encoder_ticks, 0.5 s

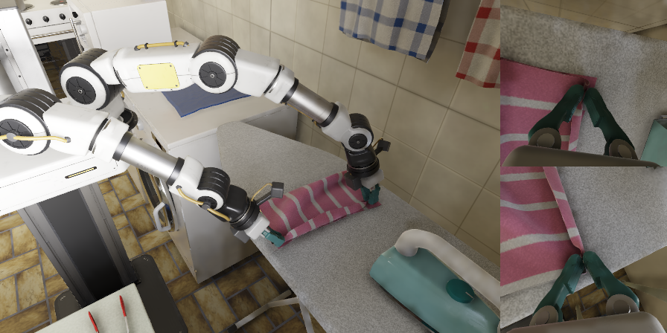R joints -58 80 -6 43 14 16 144, 441 390 901, 36 55 -75, 93 -20 30, 1. L joints 48 73 -3 49 4 37 32, 465 654 901, 23 27 -93, 97 -14 20, 2. Torso joints 725. Camera 787 108 1463, -66 41 -63, 54 84 -1
1383,2957,1981,2539,2204,2230,3685,1,2598,2880,2014,2603,2098,2469,2410,2,725

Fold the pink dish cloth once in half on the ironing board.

1383,2958,1981,2537,2204,2231,3685,20,2599,2880,2016,2603,2098,2470,2407,20,725
